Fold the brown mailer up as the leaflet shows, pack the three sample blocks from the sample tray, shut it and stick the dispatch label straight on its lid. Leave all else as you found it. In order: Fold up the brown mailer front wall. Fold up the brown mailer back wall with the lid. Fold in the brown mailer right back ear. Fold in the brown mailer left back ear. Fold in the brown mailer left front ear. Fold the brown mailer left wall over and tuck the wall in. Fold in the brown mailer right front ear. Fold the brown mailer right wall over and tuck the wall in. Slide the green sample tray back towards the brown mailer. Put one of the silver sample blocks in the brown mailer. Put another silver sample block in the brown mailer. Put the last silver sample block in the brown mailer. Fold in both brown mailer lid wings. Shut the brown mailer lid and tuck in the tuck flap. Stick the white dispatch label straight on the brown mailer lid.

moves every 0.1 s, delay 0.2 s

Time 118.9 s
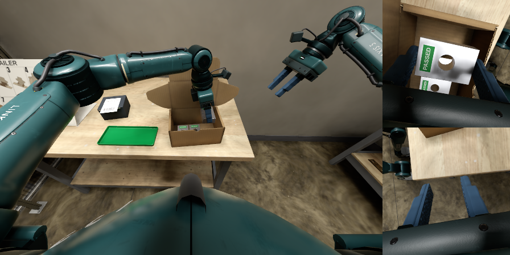C547 R580564350452588494492502600040e619540283 L524587346522597502508500400075e445533309 E500547

hold
hold
hold
L499515500500498500500
L498531500500497500500
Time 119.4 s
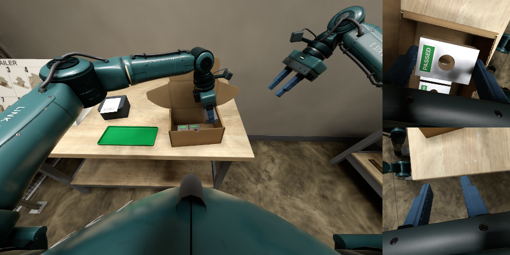C547 R580564350452588494492502600040e620540283 L524587346523597503509501400075e445533309 E500547

L499539500
L499538500e501516500
L500535499
L500531500
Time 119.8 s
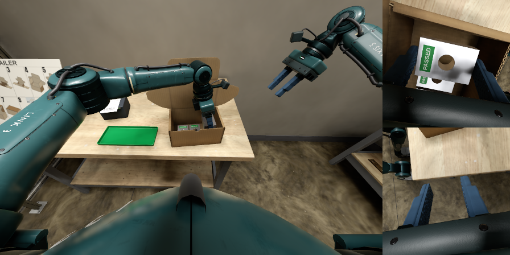C547 R580564350452588494492502600040e620540283 L524598346523597503511500401075e445539309 E500547

L500524500
L499515500
L499506500
hold
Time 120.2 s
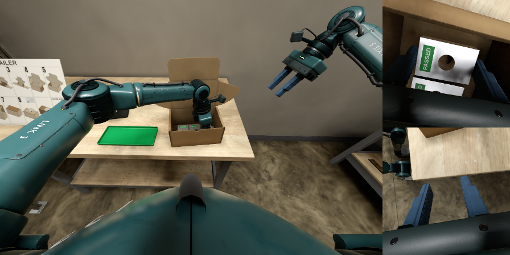C547 R580564350452588494492502600040e620540283 L524612346523597503511500401075e446546309 E500547

hold
L500500501500500500500
hold
hold
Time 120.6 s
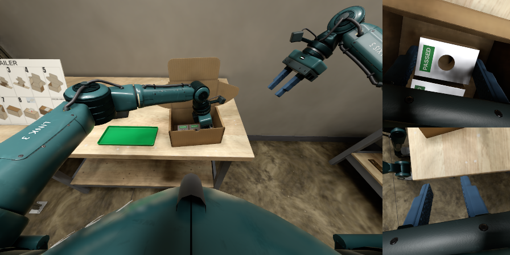C547 R580564350452588494492502600040e620540284 L524612346524597503511500401075e446546309 E500547

hold
L500499500
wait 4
L500500500500500500510
hold
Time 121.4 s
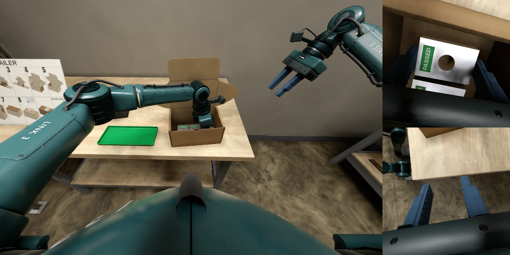C547 R580564350452588494492502600040e620540283 L524612346524597503511500401075e446546309 E500547

hold
hold
L500494500
L499482499
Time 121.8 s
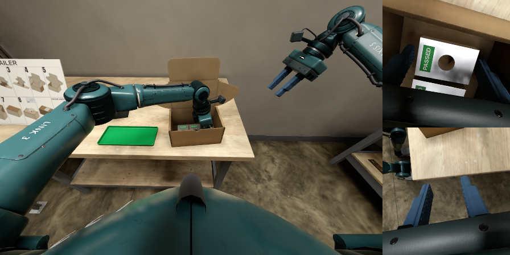C547 R580564350452588494492502600040e620540283 L524612346524597503511500401085e446546309 E500547

L499468498
L498456496
L496451494501503502500
L492455494502508505500e497470499
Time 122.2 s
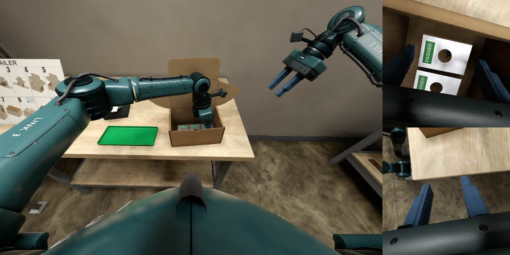C547 R580564350452588494492502600040e620540283 L524602346524597503511501401085e445543309 E500547

L487464493505517508500
L481473492507526512500
L478478492508531515500
L476481493509533517500
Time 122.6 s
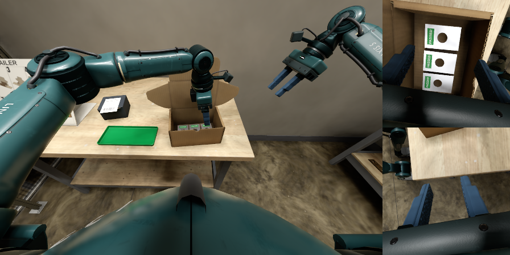C547 R580564350452588494492502600040e620540283 L518583342513599506486508401085e442528308 E500547

L475482494507534516500
L474482494503534513500e488482495
L472482494499535511500
L470483494494536509500
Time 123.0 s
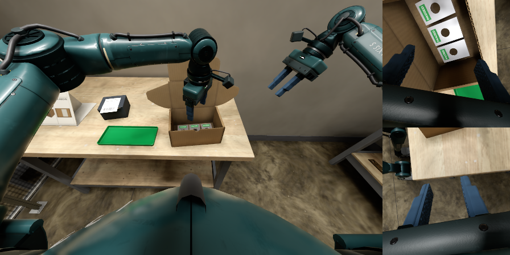C547 R580564350452588494492502600040e620540283 L507574339496599514438509422085e438521307 E500547

L469485495490535508500
L468485496488535507500
L467485497488536506500
L467486499490537505500
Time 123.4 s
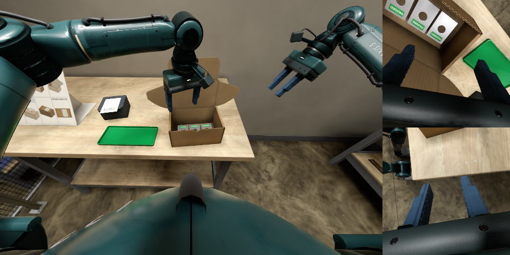C547 R580564350452588494492502600040e620540283 L494567337490599506407493465085e430519305 E500547

R495500503 L468488501493537502500e478497492
R485500509 L468489503496538499500e473498490
R477499513 L468490506498538496500e468503488
R475499515 L470491507500538494500e468506487
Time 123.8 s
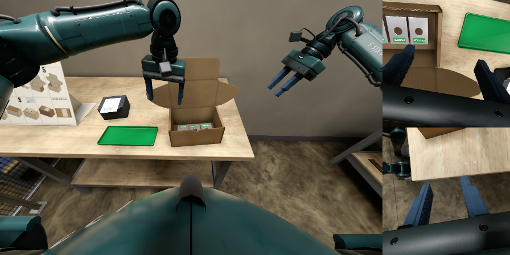C547 R577564352452588494492502600040e618540285 L479562337489599502403488521085e420518301 E500547

R476500515 L474493510501538492500e471508487
R476500514 L480494515501538492500
R475500514 L488497522502538491500
R476500515 L496500529502538490500
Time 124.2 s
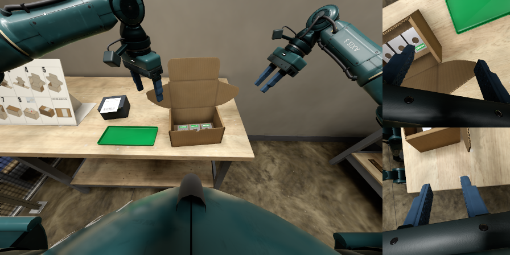C547 R567563358452588494491502600040e610539292 L468558342502600506429497571085e408521296 E500547

R476499515 L502502534502538490500
R476499514 L506503536503538490500
R481500511 L506503529503530492500
L503502514502514496500
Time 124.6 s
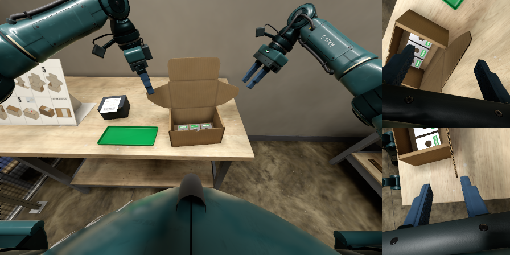C547 R556563365452588494492502600040e601538298 L468558355520598502479502598085e411527299 E500547

hold
hold
R500500500
R497505501 L502506500500500500460e499498499
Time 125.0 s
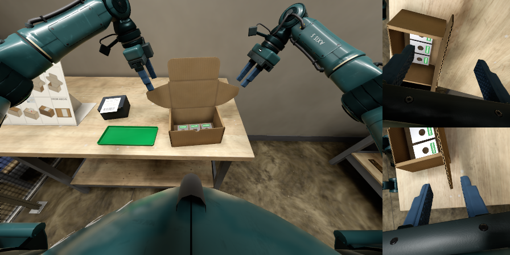C547 R554563366453588494492502600040e599537300 L469559359524597501491501600085e413528301 E500547

R493513501 L505515499500500500460
R491519502 L507522499500500500460
R491521502 L508525499500500500468
R493516501 L507520499
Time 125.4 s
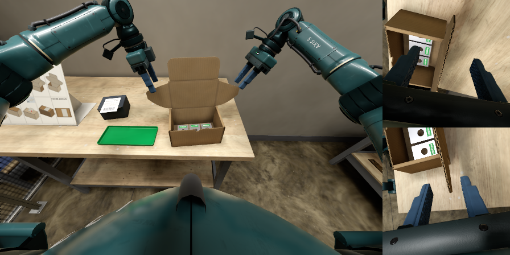C547 R552568366452588494492502600040e599540300 L470564359524597501491501600063e413529301 E500547

R496507500
R499501500
L500500500
hold
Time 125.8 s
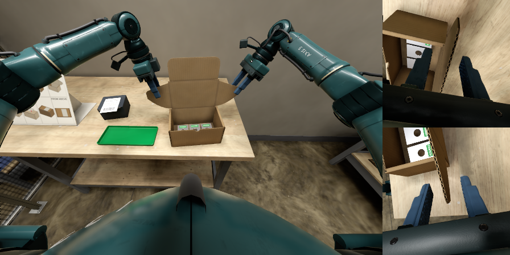C547 R550572367452588494491502600040e598542300 L472569359524597501491501600040e413532301 E500547

L500500500
R500500500500500501460 L500499500500500500460
hold
R501500500500500500500 L500500500
hold
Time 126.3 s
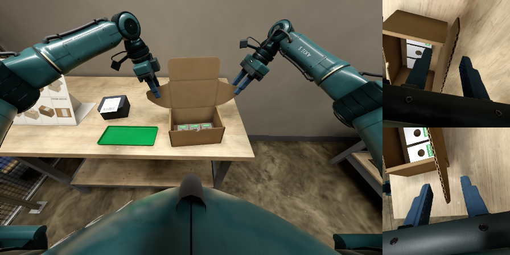C547 R550572367452587494491502600033e598542300 L472569359524597501491501600034e413532301 E500547

hold
hold
hold
hold
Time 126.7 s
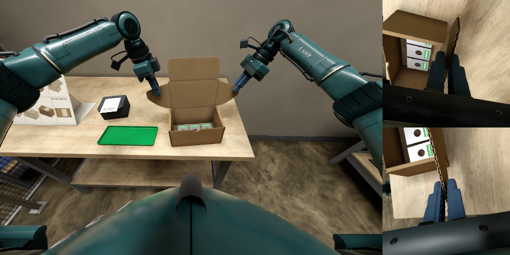C547 R550572367452588494491502600003e598542300 L472569359524597501491501600003e413532301 E500547

R500500499500502500500 L500500499500498500500
R499500493499512500500 L501500495500488500500
R499499487499523499500 L503500491500477500500
R497499484499527499500 L505500489500473500500
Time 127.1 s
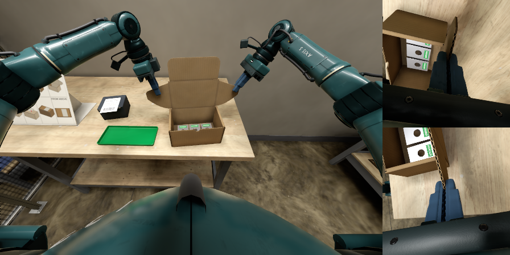C547 R550572366452588495492501600002e599542299 L472569358524597501490501599003e413532301 E500547

R495500484499528499500 L506500489500472500500
R494500484498528499500 L508500489500472500500e494494496
R493500484498528499500 L509500489500472500500e498491498
R491501486499529499500 L510500490501472500500
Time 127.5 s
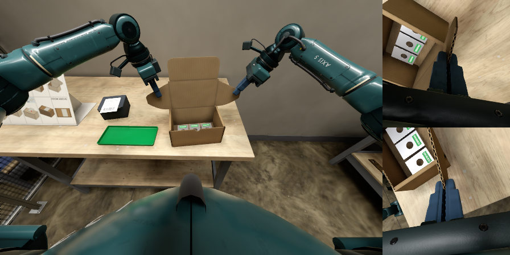C547 R549572360455588517535500594002e614544289 L474569354520597512449501586003e408531298 E500547

R490501487499529499500 L511500491502472500500
R489502488499528500500 L512500492502473500500
R488502489499528500500 L512501493502473500500
R487503490500529500500 L513501494502472500500
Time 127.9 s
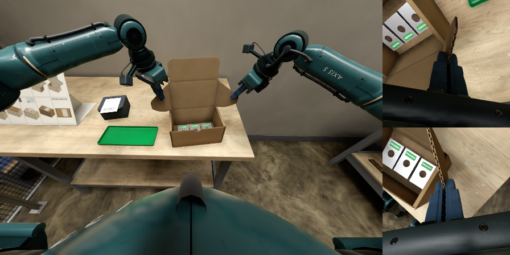C547 R545572354466587535571499571002e618543285 L477570350513597520417500556003e409528298 E500547

R487504491500529500500 L514501495503473499500
R487505493501528501500 L514502495504473499500e514493506
R487506493503528502500 L514503495506473499500e515492506
R488508494505527502500 L514504494508475499500
